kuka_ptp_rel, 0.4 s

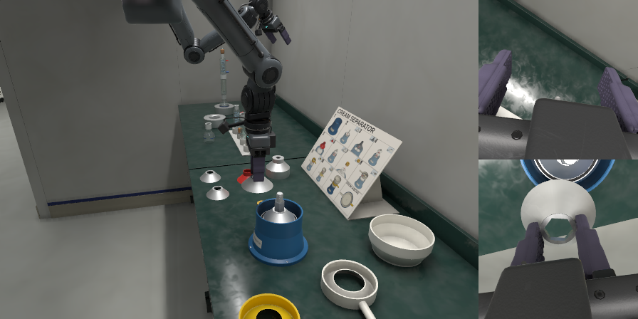R joints -5 89 -45 109 -42 -15 108, 234 -499 233, 0 0 -100, -11 -99 0, 36. L joints 16 22 -13 116 24 -94 15, 574 334 501, 61 25 -75, 40 -92 2, 94. Torso joints 767. Base. Camera 18 -1290 642, 19 89 -41, 98 -21 -2

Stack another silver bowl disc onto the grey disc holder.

R: PTP_REL {A1 4.86, A2 -4.97, A3 3.53, A4 -7.70, A5 -8.02, A6 1.91, A7 -3.90}
R: GRIP(33.9)
